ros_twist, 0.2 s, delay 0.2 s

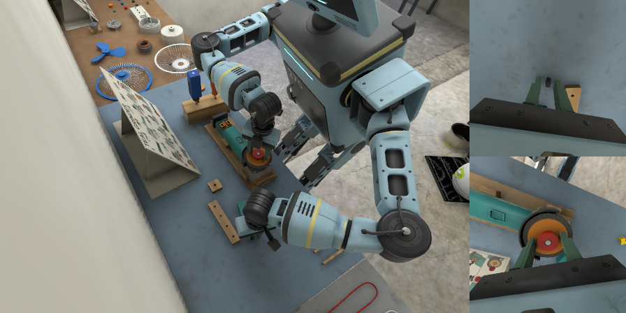R 322 112 120, -1 1 -100, -66 75 1, 48. L 439 336 24, 0 1 -100, 99 -11 0, 25. Base. Camera 633 588 861, -25 -54 -81, -92 39 3

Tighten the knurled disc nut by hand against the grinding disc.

right_twist: {linear: {x: 0.000, y: -0.005, z: -0.002}, angular: {x: 0.00, y: 0.00, z: 0.81}}
right_gripper: {position: 0.048}
left_twist: {linear: {x: 0.000, y: 0.000, z: 0.000}, angular: {x: 0.00, y: 0.00, z: 0.00}}
left_gripper: {position: 0.025}
cmd_vel: {linear: {x: 0.000, y: 0.000}, angular: {z: 0.00}}
